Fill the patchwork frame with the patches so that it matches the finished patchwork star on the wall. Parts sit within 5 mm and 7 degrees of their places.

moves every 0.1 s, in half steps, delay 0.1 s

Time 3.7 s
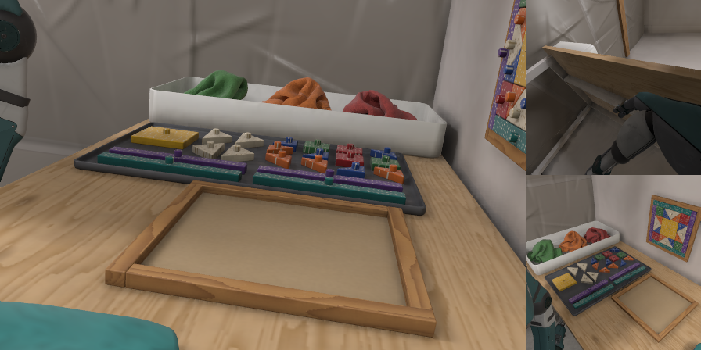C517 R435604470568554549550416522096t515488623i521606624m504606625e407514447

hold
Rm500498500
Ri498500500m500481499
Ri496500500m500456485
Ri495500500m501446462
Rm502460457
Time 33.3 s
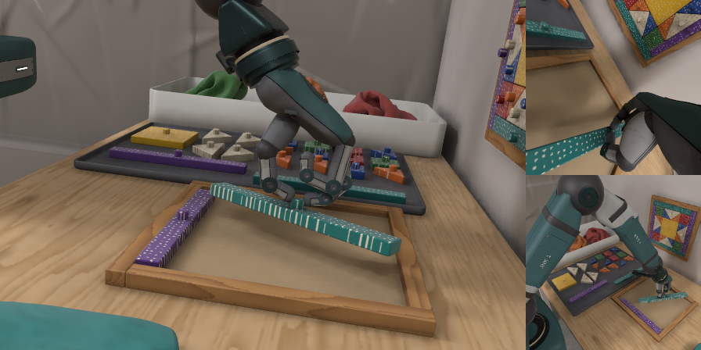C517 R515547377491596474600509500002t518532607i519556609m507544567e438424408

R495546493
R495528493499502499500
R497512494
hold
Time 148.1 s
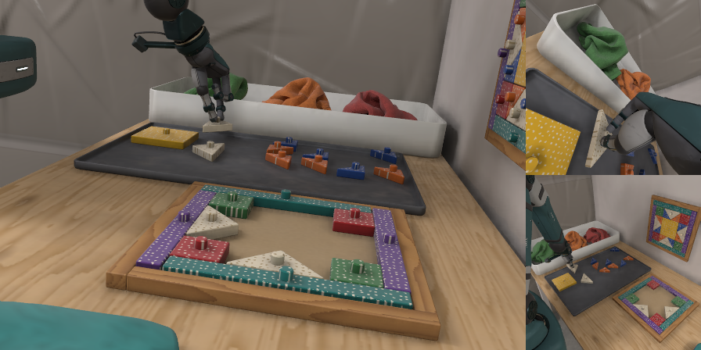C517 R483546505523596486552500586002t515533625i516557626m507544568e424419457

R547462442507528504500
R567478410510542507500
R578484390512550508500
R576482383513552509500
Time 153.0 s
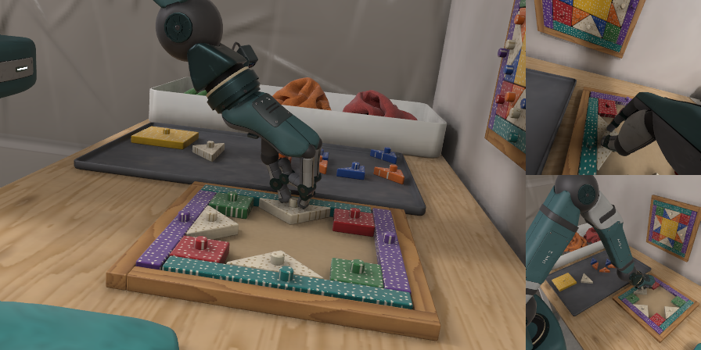C517 R516552407520594527581500441003t514533624i516559626m507544568e441425415

Rt501494500
Ri500505499m500501503
Ri500501500m500500502
Rt500502500i500498500m499500503
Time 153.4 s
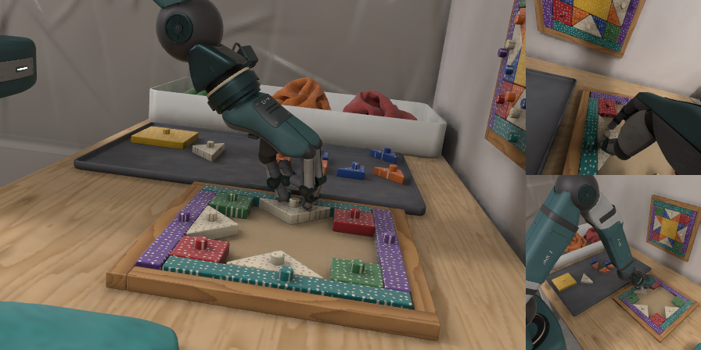C517 R516552407520594527581500441010t515529624i515565625m507544570e442425415

Rt500504500i500496500m500499500
Rm500500498
Rm500500497
R500498500t499503500
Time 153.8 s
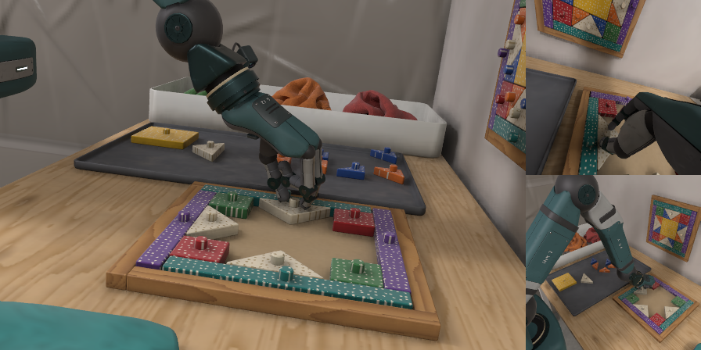C517 R516552407520594527581500441007t516530624i515563625m507543571e442425415

R500478506500498500500t499501500m499500500
R500458521500496500500t500498500i500502500m500500502
R492458563500486500500t500496500i500503500
R484472607501478499500m500500502
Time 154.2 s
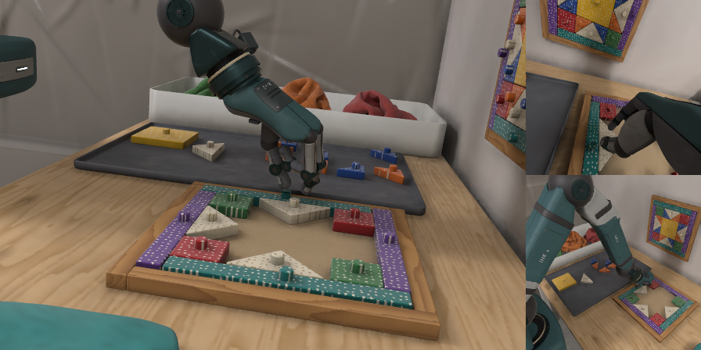C517 R516547410519594527582500443007t515531624i515563625m506543571e438422417

R471484630501474499500m500500502
R459488638503472500500m500500502
R448490636503472500500m500500502
R443492635503472500500
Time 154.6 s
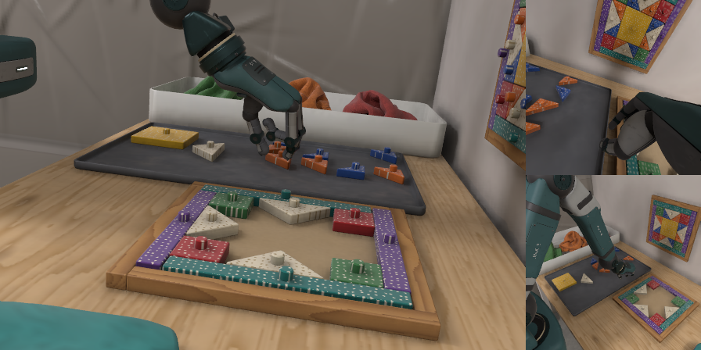C517 R509543435514594531591500459010t515529624i516565625m506543574e433418426

R438500632504470498500
R430508628504470498500
R423512624504470501500
R423512616504470501500
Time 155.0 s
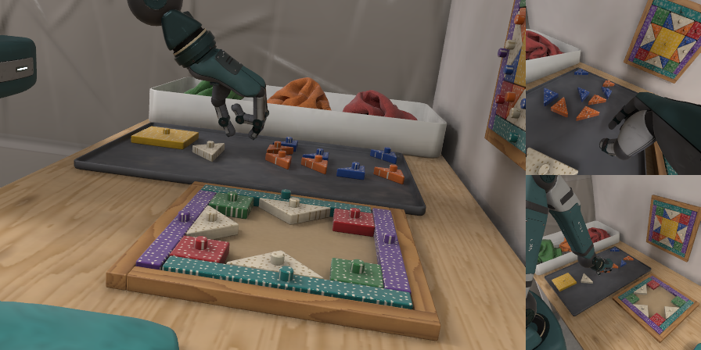C517 R495543460508593535598499479010t515529624i515565625m506543574e428415435

R438516590503476500500
R459520557503484500500
R478516531
hold
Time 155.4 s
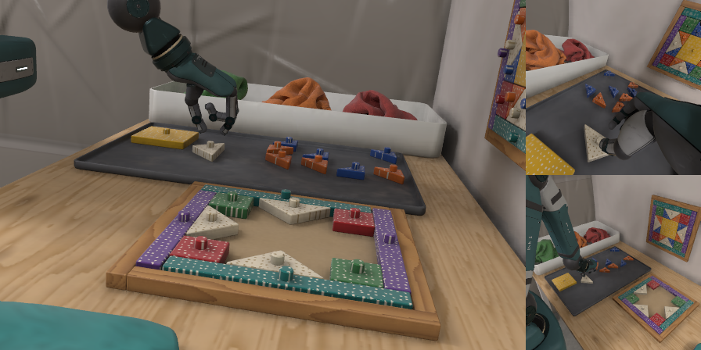C517 R484546474503593537600499492010t515529624i515565625m506543574e427416443

hold
hold
hold
hold
R500512500
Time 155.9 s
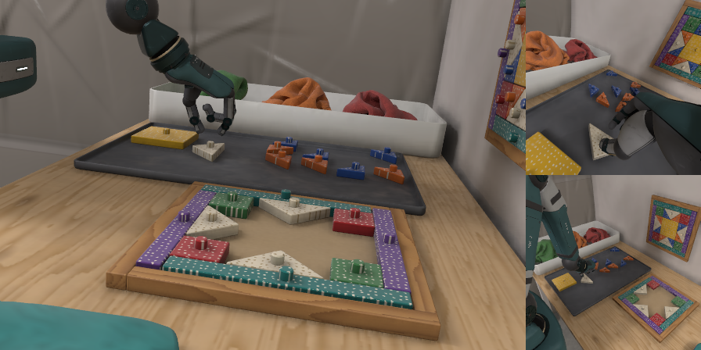C517 R483547476503593538600500493010t515529624i515565625m506543574e427416444

R501526501
R503530503
R501522501
R500512500
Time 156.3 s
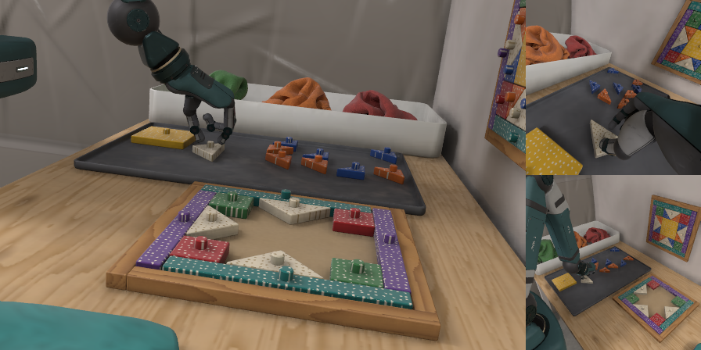C517 R484552476503593538600500493010t515529624i515565625m506543574e431419445

hold
hold
Rt500503501i500497501
hold
Rt500504500i500495500
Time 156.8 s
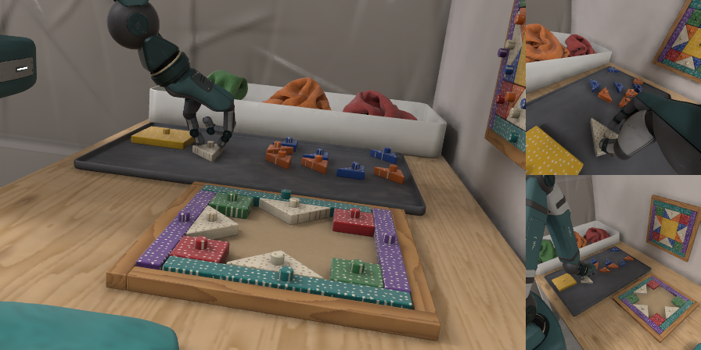C517 R484552476503593538600500493010t515529624i515565625m506543574e432420446

Rt500506500i501493500
Rt500506500i501493500
Rt499506500i500499500
Rt499502499i500498499
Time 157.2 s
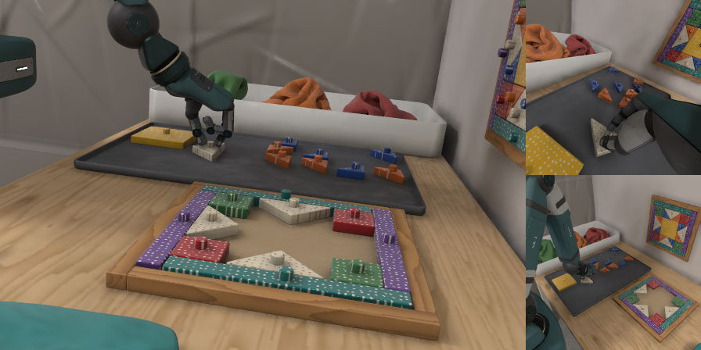C517 R484552476503593538600500493002t516533625i516559626m506543574e432420446

Rt500505498i501492498m500500499
Rt499505498m500500497
Ri501493498
R500500500m500500497
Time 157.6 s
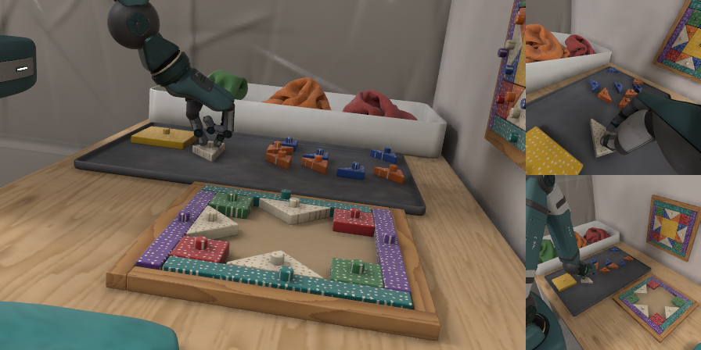C517 R484552476503593538600500493001t516534625i516557626m506544572e432420446

R500494500
R500484497m500500497
R500470497
R500462497
